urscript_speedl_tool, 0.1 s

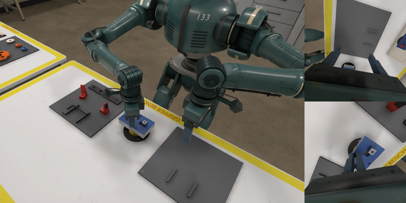R -62 580 504, -2 100 0, -16 0 99, 9. L 139 477 389, 0 100 -1, -59 -1 -81, 85. Base. Camera 1459, 2 68 73, 100 -3 0

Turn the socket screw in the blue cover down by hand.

speedl(in_tool([0.000, 0.000, 0.000, 0.03, -0.04, 1.49]), a=5) # right
rq_move(240) # right
speedl(in_tool([0.000, 0.000, 0.000, 0.00, 0.00, 0.00]), a=5) # left
rq_move(58) # left
set_base([0.000, 0.000, 0.00])
